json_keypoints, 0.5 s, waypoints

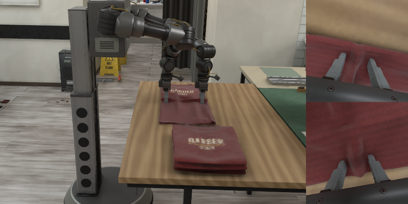R 347 37 16, 0 0 -100, -1 -100 0, 47. L 554 33 17, 0 0 -100, -1 -100 0, 47. Base. Camera 296 -1817 695, -1 94 -35, 100 2 2
{"right": {"points": [346.5, 37.0, 136.4, 346.8, 70.7, 16.5, 346.2, 3.6, 16.4]}, "left": {"points": [553.9, 33.4, 136.5, 553.7, -0.4, 16.5, 554.7, 67.0, 16.5]}, "base": [0.0, 0.0, 0.000]}

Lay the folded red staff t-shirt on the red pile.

{"right": {"points": [347.0, 43.6, 134.3, 347.4, 72.6, 14.3, 347.0, 14.5, 14.3]}, "left": {"points": [553.8, 41.1, 134.4, 554.2, 11.6, 14.5, 555.0, 69.9, 14.3]}, "base": [0.1, 0.0, 0.000]}
